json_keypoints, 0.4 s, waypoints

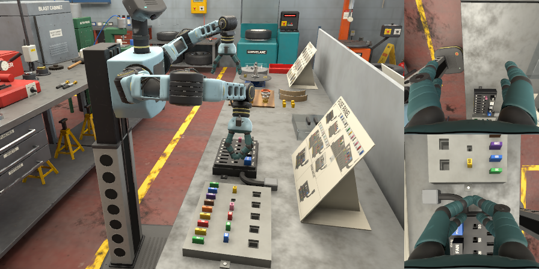R 431 -258 959, -6 -42 -91, -99 11 1, 0, tips 19 -2 130, 19 6 132, -19 17 131, -19 -17 131. L 381 309 1129, 0 0 -100, 99 -11 0, 112, tips 19 66 131, 19 -66 131, -19 -66 131, -19 66 131. Base. Camera 396 -1248 1473, -8 91 -40, 100 8 -1
{"right": {"points": [437.7, -208.2, 1068.0, 440.7, -259.3, 959.0, 420.9, -257.1, 959.2], "thumb": [18.6, -2.5, 129.6], "index": [18.6, 6.4, 131.7], "middle": [-18.6, 16.7, 131.1], "ring": [-18.6, -17.3, 130.8]}, "left": {"points": [381.7, 309.3, 1248.5, 446.6, 302.2, 1128.2, 315.7, 316.6, 1128.8], "thumb": [18.6, 66.1, 131.0], "index": [18.6, -66.1, 131.0], "middle": [-18.6, -66.1, 131.0], "ring": [-18.6, 66.1, 131.0]}, "base": [0.0, 0.0, 0.000]}

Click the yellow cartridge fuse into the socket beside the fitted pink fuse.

{"right": {"points": [431.1, -312.2, 1056.9, 431.4, -363.9, 948.1, 411.5, -361.6, 948.8], "thumb": [18.6, 21.7, 113.5], "index": [18.6, -34.4, 96.8], "middle": [-18.6, 16.5, 130.2], "ring": [-18.6, -17.1, 130.8]}, "left": {"points": [381.8, 309.6, 1248.4, 446.7, 302.7, 1128.1, 315.8, 317.1, 1128.8]}, "base": [0.2, -0.5, 0.000]}
